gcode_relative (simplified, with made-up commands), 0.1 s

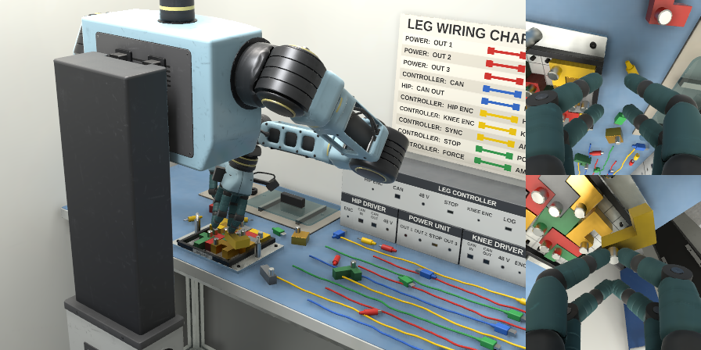R 224 55 95, -26 16 -95, -63 -77 5, 5, tips 19 -10 129, 19 11 130, -19 4 130, -19 -6 130. L 379 169 69, 3 -22 -98, 98 18 -1, 20, tips 18 18 131, 19 -18 131, -19 -18 131, -19 18 131. Base. Camera -854 -944 787, 72 59 -37, 64 -77 1

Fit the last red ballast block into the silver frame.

T1 G91 G1 X-4.2 Y14.4 Z-1.3 A-0.4 B-0.3 C4.9 S0.0
T2 G91 G1 X10.3 Y14.5 Z-3.1 A1.5 B0.8 C9.2 S19.9
